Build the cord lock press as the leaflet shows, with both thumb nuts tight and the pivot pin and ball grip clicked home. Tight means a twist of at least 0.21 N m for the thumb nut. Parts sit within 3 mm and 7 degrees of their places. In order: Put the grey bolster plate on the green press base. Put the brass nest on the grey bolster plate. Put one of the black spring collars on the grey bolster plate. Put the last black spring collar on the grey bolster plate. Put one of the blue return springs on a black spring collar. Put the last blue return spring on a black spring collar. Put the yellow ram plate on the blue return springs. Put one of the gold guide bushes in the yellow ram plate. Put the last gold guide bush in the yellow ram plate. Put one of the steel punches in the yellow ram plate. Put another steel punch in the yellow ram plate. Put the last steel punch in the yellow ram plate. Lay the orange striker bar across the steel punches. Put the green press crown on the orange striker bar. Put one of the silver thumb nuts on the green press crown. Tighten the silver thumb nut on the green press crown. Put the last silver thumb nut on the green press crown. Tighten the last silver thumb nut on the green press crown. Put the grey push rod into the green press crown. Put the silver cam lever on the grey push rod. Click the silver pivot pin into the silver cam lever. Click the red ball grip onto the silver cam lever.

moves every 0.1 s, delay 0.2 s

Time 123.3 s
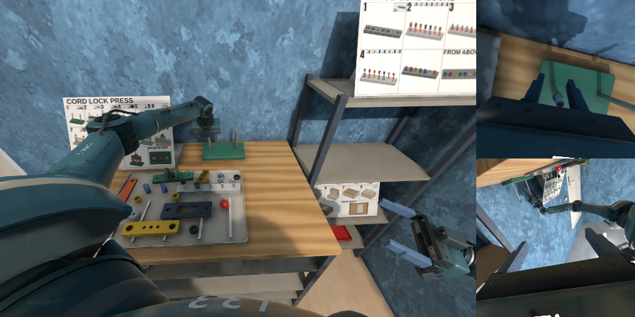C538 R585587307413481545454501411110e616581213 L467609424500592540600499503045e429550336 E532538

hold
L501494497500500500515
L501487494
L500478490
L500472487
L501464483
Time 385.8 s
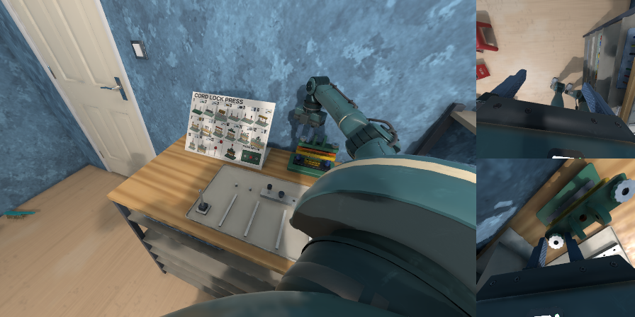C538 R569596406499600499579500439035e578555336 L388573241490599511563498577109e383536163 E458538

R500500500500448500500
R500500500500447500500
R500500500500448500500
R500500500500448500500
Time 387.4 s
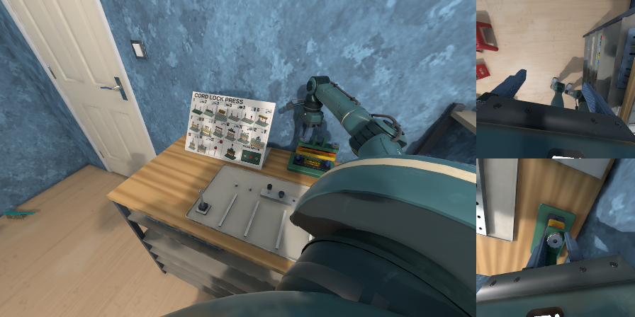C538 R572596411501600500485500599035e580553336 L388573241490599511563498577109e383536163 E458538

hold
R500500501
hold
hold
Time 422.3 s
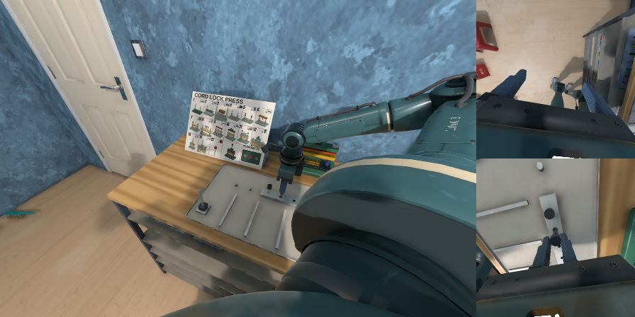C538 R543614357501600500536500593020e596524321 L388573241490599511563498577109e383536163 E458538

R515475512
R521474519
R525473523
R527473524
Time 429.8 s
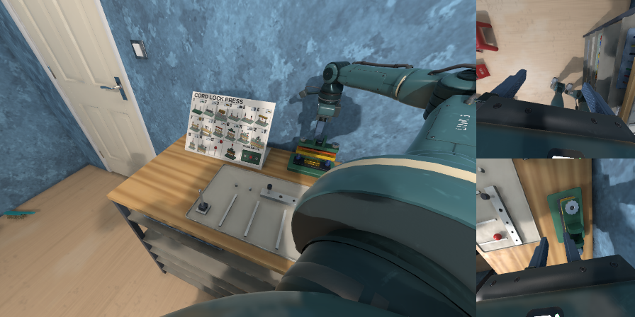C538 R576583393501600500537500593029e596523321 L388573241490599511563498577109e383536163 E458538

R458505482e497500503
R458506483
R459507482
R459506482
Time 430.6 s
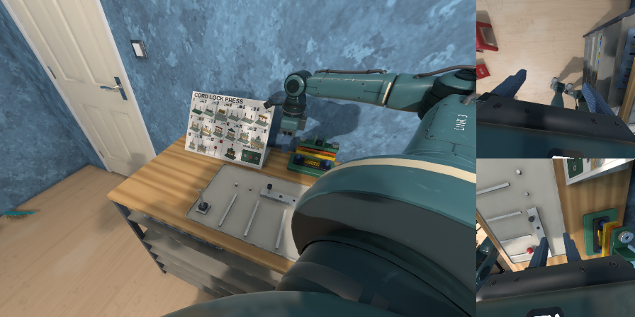C538 R540587375501600499537500593029e593527325 L388573241490599511563498577109e383536163 E458538

R461503485
R459506484
R458506484
R458506483
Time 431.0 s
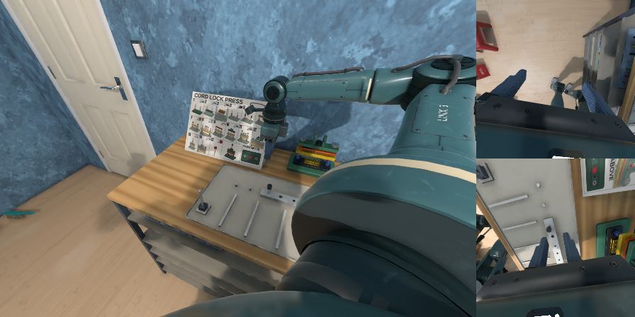C538 R527589369502600499537500593029e586520329 L388573241490599511563498577109e383536163 E458538

R457505482
R457504482
R457504483
R458504483
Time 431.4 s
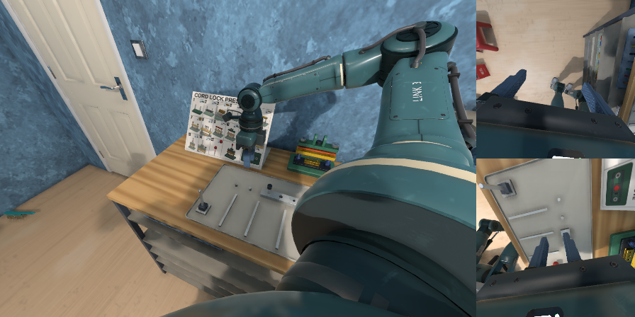C538 R507591361502600499537500593029e566508336 L388573241490599511563498577109e383536163 E458538

R459504484
R461505484
R462505485
R466508487e469505505
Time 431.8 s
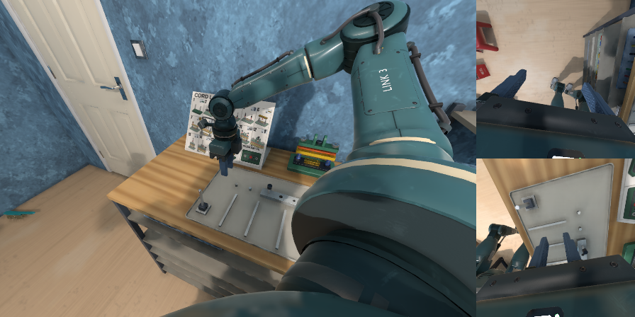C538 R492593354501600499537500593029e553504338 L388573241490599511563498577109e383536163 E458538

R472512489
R479515492e479511505
R484513495
R488511496
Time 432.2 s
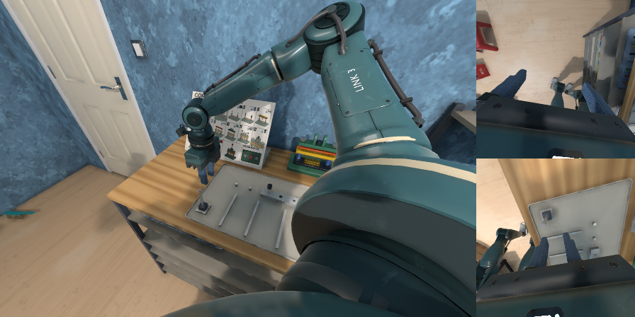C538 R477597348501600499537500593029e537506341 L388573241490599511563498577109e383535163 E458538

R492508497
R495505498
hold
hold
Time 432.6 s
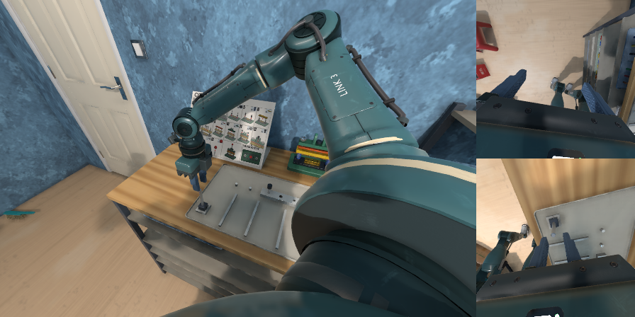C538 R472602346501600499537500593029e532508341 L388573241490599511563498577109e383535163 E458538

hold
R500500500500499500500
hold
hold
R500504499
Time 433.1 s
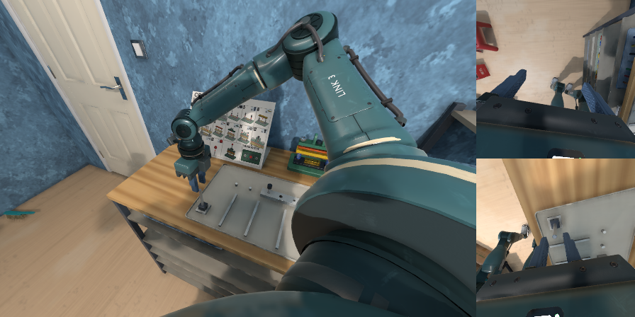C538 R472602346501600499536500593029e532508341 L388573241490599511563498577109e383535163 E458538

R500508498
R500512498
R500515499
R500520500
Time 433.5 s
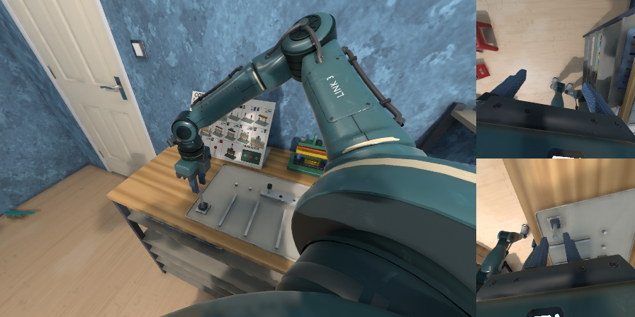C538 R472603346501600499536500593029e532508342 L388573241490599511563498577109e383535163 E458538

R500522500
R500522500
R500521500
R501518499
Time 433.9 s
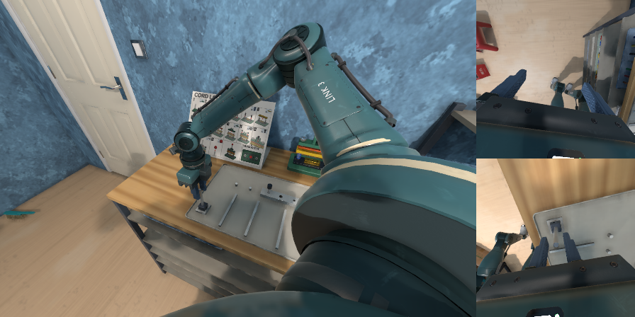C538 R472611346501600499536500593029e529512343 L388573241490599511563498577109e383535163 E458538

R502513500
R502508500
hold
R500500500
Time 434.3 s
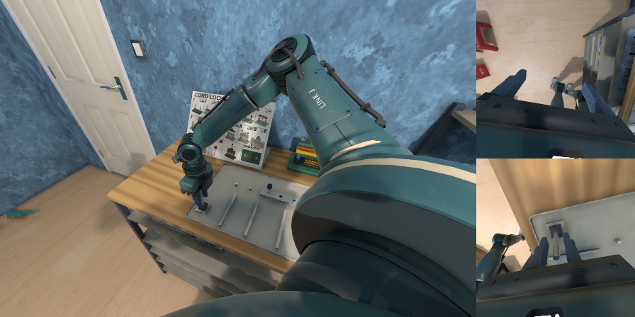C538 R472619346501600499536500593029e526516344 L388573241490599511563498577109e383535163 E458538

hold
hold
R500500500500500501470
hold
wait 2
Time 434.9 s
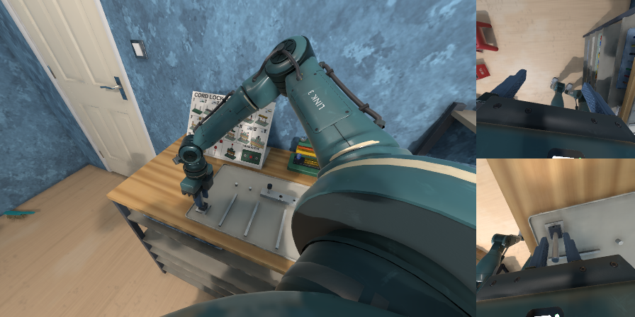C538 R472619346500600499536501593024e527516344 L388573241490599511563498577109e383535163 E458538

hold
hold
hold
hold
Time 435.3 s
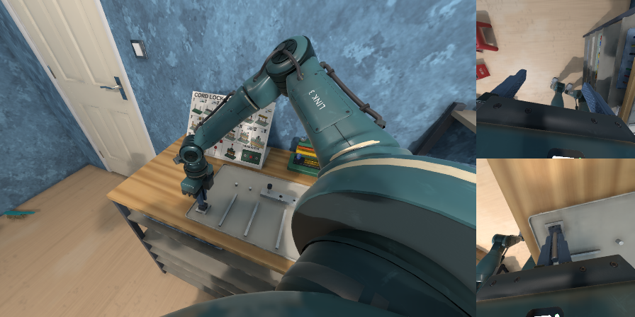C538 R472619346500600499536501593009e527516344 L388573241490599511563498577109e383535163 E458538

R500496500
R500491500
R500486501
R500484500
R499482500
R500479500
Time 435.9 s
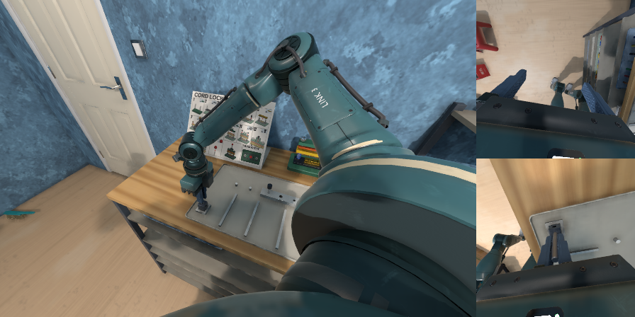C538 R472616346500600499536501593009e528514343 L388573241490599511563498577109e383535163 E458538

R502475501
R507473502
R517474506
R528477510
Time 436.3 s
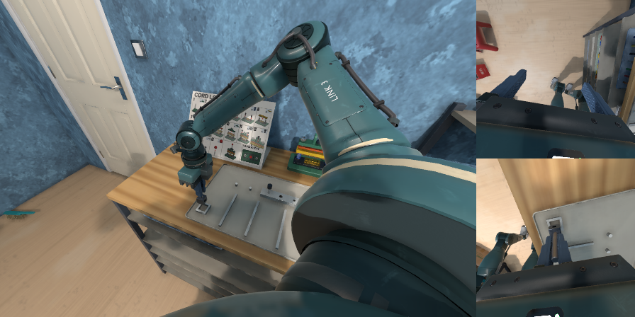C538 R472608346500600499536501593009e531510342 L388573241490599511563498577109e383535163 E458538

R536481513500500499500
R540484514e544502496
R541485515
R542486515
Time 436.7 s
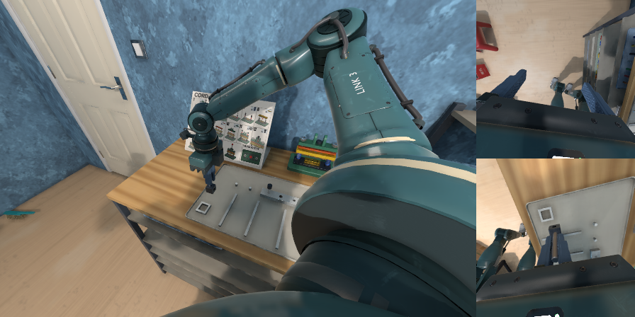C538 R483598350500600499536500593009e545506341 L388573241490599511563498577109e383535163 E458538

R541486515
R541487515
R540487516
R540487517
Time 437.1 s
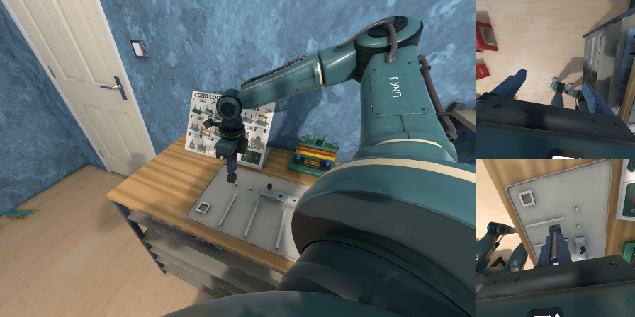C538 R502591357500600499536500593009e570511336 L388573241490599511563498577109e383535163 E458538

R540486518500501499500
R541486518
R542486517
R543487517
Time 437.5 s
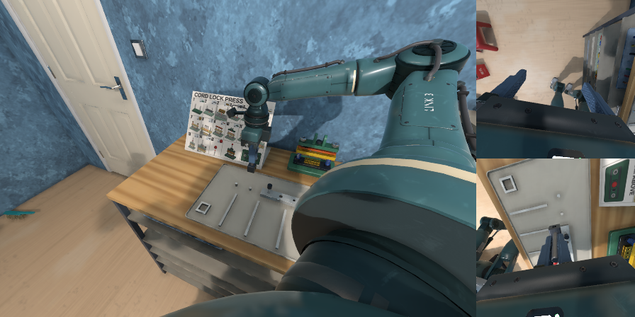C538 R519586364500600499537501593009e585521330 L388573241490599511563498577109e383535163 E458538

R544487517501500498500
R543488517e511556492
R542488517500500499500
R542489517
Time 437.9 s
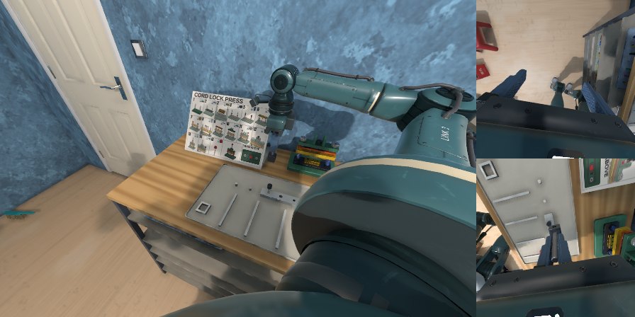C538 R537580370501600500536500593009e593543326 L388573241490599511563498577109e383535163 E458538

R543489518e504513494
R544489518e506501494
R544490518e506496494
R544490519e505494496
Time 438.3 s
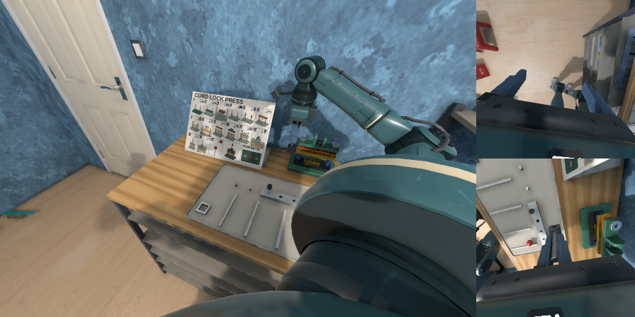C538 R554576378501600499536501593009e595551323 L388573241490599511563498577109e383536163 E458538

R544491519
R541491519e501490501
R535491524
R529494528
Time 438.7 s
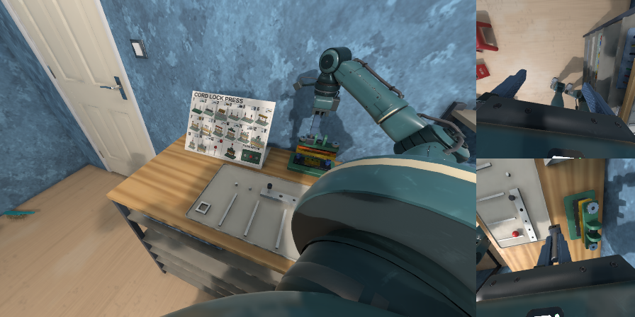C538 R570573384501600499536501593009e596550322 L388572241490599511563498577109e383535163 E458538

R523497529
R518498528
R513498524
R510497519
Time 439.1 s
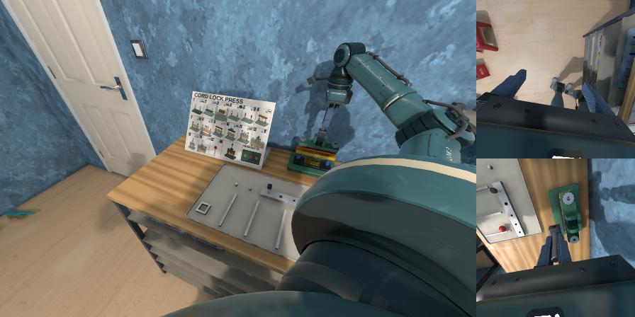C538 R584571396501600499536501593009e593538326 L388573241490599511563498577109e383535163 E458538

R506498514
R504498509
hold
hold
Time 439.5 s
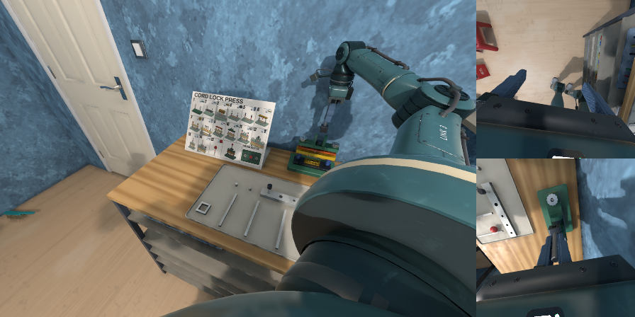C538 R587571402501600499537500593009e590532329 L388573241490599511563498577109e383535163 E458538

R500499501
hold
hold
hold
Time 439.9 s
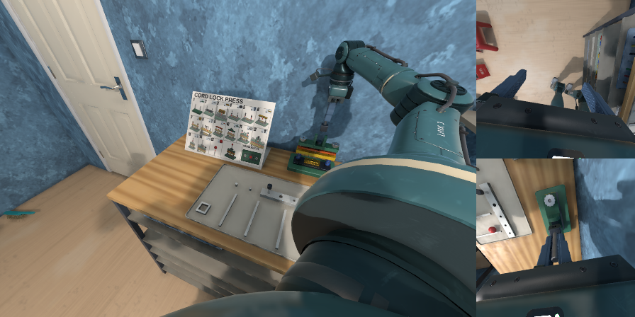C538 R587571404501600500537500593009e589530329 L388573241490599511563498577109e383535163 E458538

R500502499
R500505499
R500507500
R500507500
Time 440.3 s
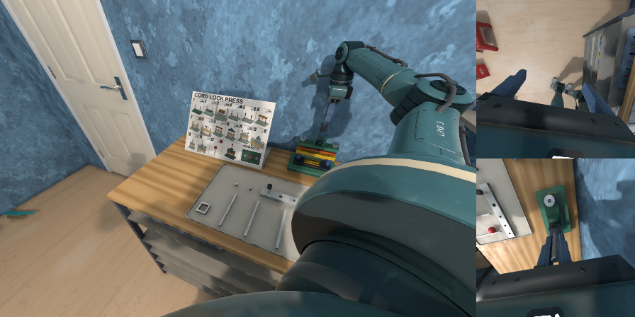C538 R587572403502600500537500593009e589531329 L388573241490599511563498577109e383535163 E458538

R500507499
R500506499
R500505500
R500505500
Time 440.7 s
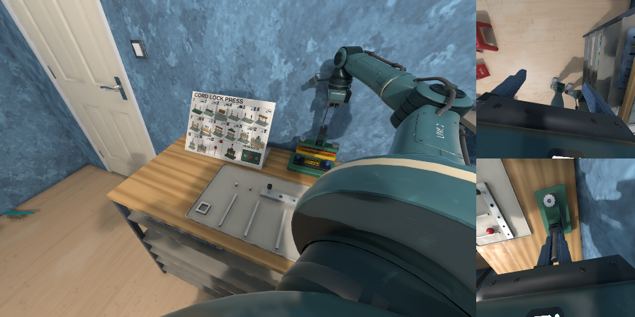C538 R587575403502600500537500593009e590533329 L388573241490599511563498577109e383535163 E458538

R500505500
R500504500
R500502500
hold
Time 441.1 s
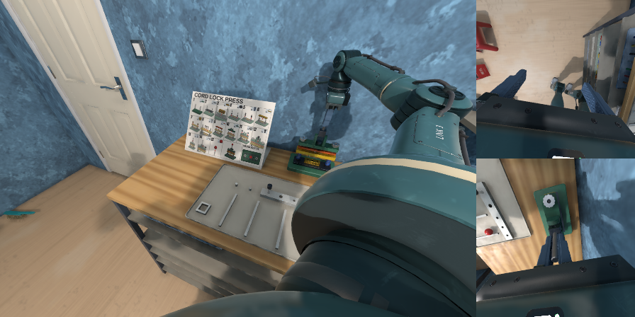C538 R587577403502600500537500593009e590533329 L388573241490599511563498577109e383535163 E458538

hold
R500502500
R500505499
R500507499
R500507500
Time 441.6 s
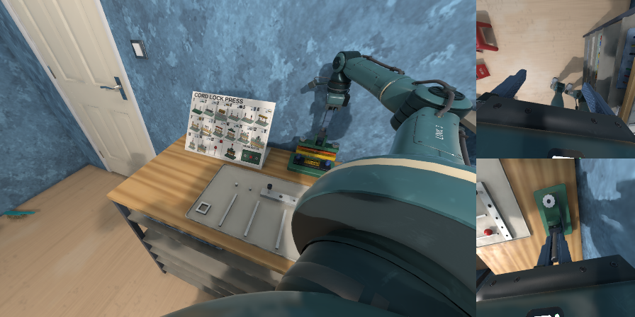C538 R587578403502600500537500593009e590533329 L388573241490599511563498577109e383535163 E458538

R500507500
R499506499
R499505499
R500504500
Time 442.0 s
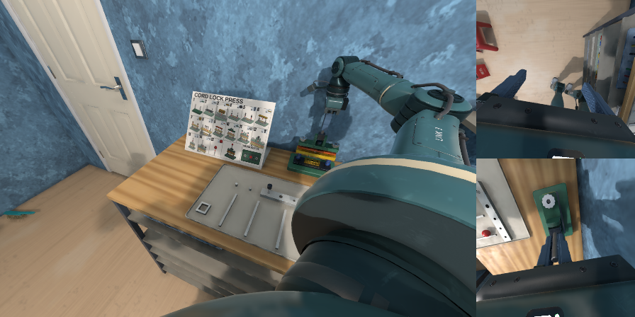C538 R588581403501600500537500593009e591535328 L388573241490599511563498577109e383535163 E458538

hold
hold
hold
hold
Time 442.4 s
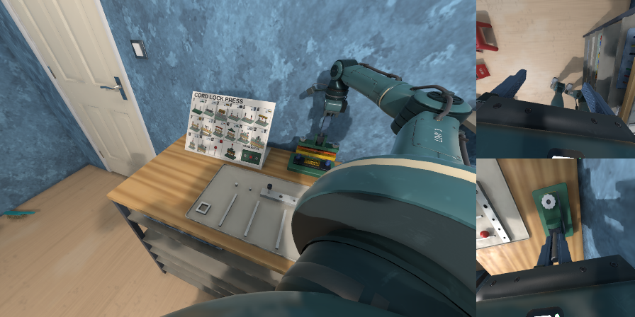C538 R587583403502600500537500593009e591535328 L388573241490599511563498577109e383535163 E458538

hold
R500500500500500500524
hold
hold
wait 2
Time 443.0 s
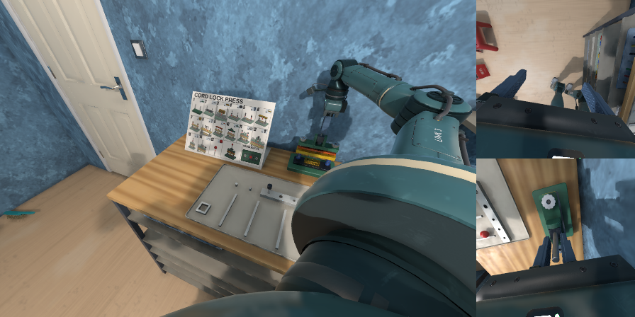C538 R587583403502600500537500593023e591535328 L388573241490599511563498577109e383535163 E458538

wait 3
R496498502
R491497503
R486495505
R483494505
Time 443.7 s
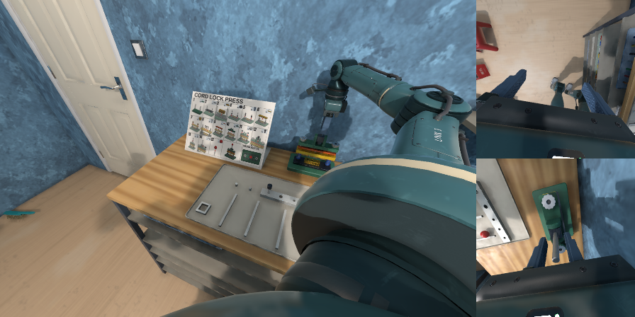C538 R586583404501600500537500593033e590534329 L388573241490599511563498577109e383535163 E458538

R483493501
R483494493
R483495483
R483497474500499500500
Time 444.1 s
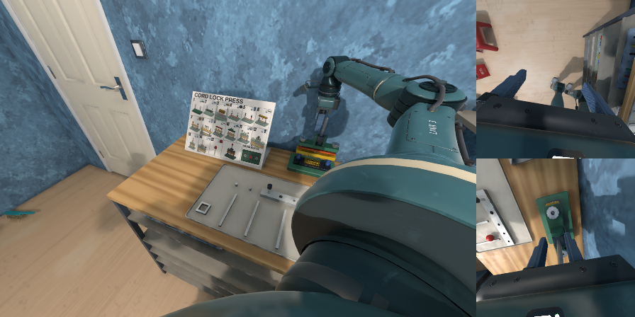C538 R580581405502600499537500593033e588531330 L388573241490599511563498577109e383535163 E458538

R484498472501497499500
R485500476503494497500
R488503483506490495500e509522489
R490506491507487494500
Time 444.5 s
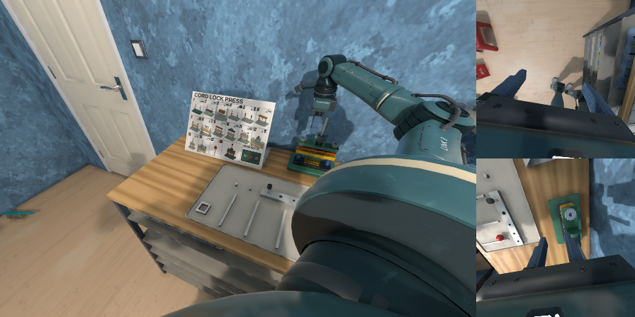C538 R573579396502600501535499594033e594541326 L388573241490599511563498577109e383535163 E458538

R492508495508485493500
R492508497509484492500
R492507496509484492500
R491506496509485493500
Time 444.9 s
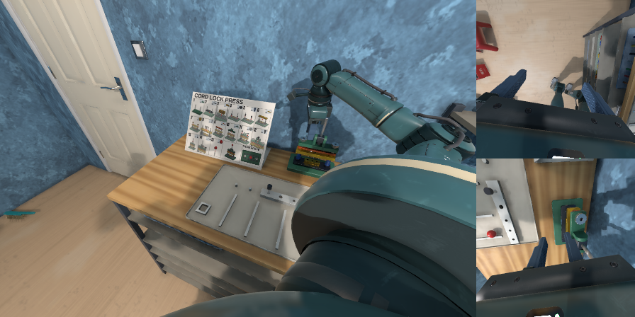C538 R568581391511598514514484598033e598551320 L388573241490599511563498577109e383536163 E458538

R491506497509485493500
R492506497509484492500
R491506496509484492500
R491505496509485493500
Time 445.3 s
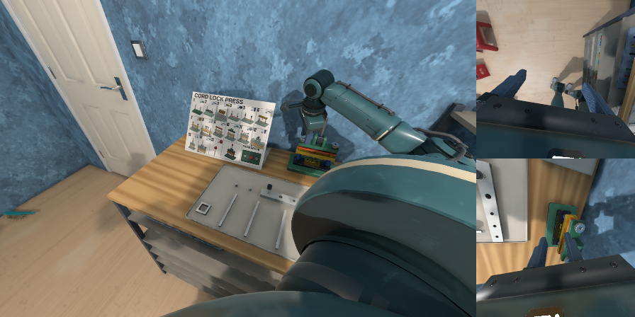C538 R565583390516595528493472596033e599555318 L388573241490599511563498577109e383536163 E458538

R491506496509485493500
R491506496509485492500
R490506496508485492500
R489506496509484493500
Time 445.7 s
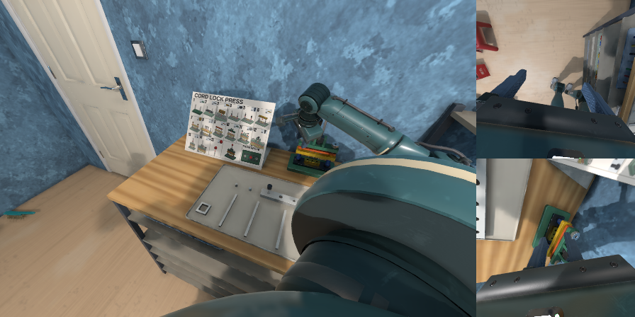C538 R560585389518588545468462587033e601561313 L388573241490599511563498577109e383536163 E458538

R490506495509484493500
R490506495509485493500
R490505496509485492500
R490505496509485492500e507503485
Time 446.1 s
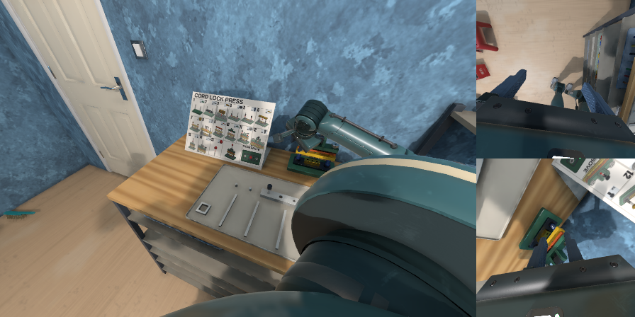C538 R556587387516579559445457572033e603565307 L388573241490599511563498577109e383536163 E458538

R490506495509484492500
R489506495509484493500
R489505495509485493500e503513482
R488505496509485493500
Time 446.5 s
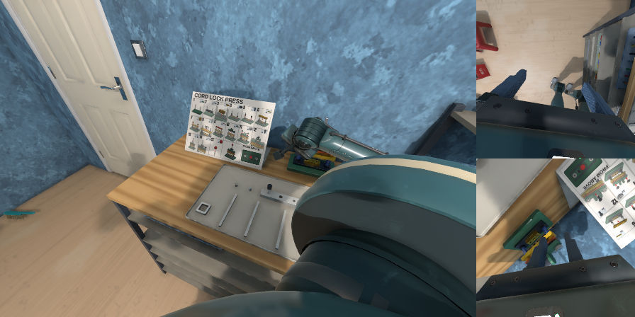C538 R551589385510568572426456551033e605566301 L388573241490599511563498577109e383536163 E458538

R488505496509485493500e502510482
R489505494509484492500e501511479
R489505493509484492500e500515477
R488507492509484493500
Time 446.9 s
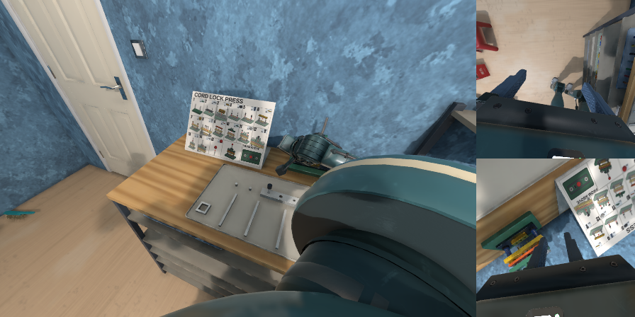C538 R545591383498557582412460525033e607571291 L388573241490599511563498577109e383536163 E458538

R489508490509485493500e502507476
R490510486509485493500e500510470
R490511484509485493500
R489512482509484492500
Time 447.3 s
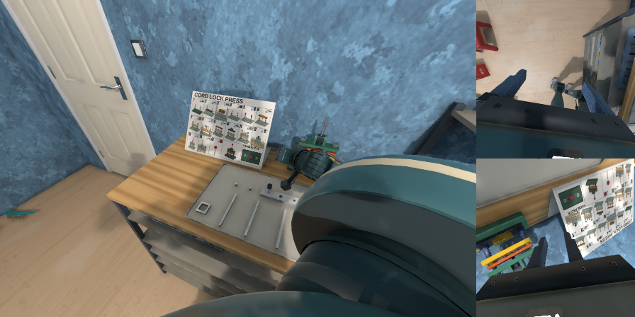C538 R539594378484546587405469499033e607576281 L388573241490599511563498577109e383535163 E458538

R489512482509484492500
R490512482509485493500
R491512483509486493500
R492511484508486493500
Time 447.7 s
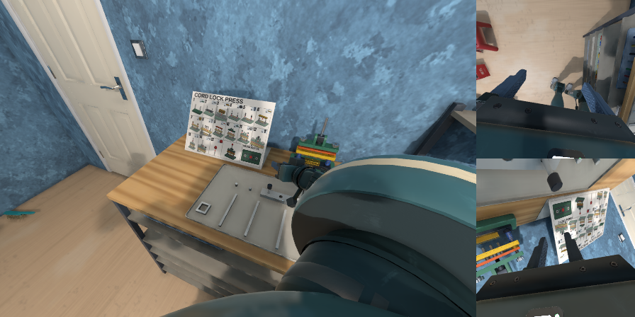C538 R534599371469537587405482474033e608575271 L388573241490599511563498577109e383535163 E458538

R492510486507487494500
R492509488506489495500
R493507490505491496500
R496506492504493497500
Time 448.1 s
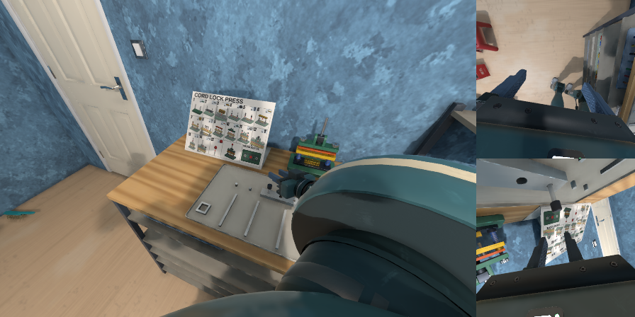C538 R531603364457532584410494456033e608574266 L388573241490599511563498577109e383535163 E458538

R498504495503495498500
R498502497502497499500
hold
hold
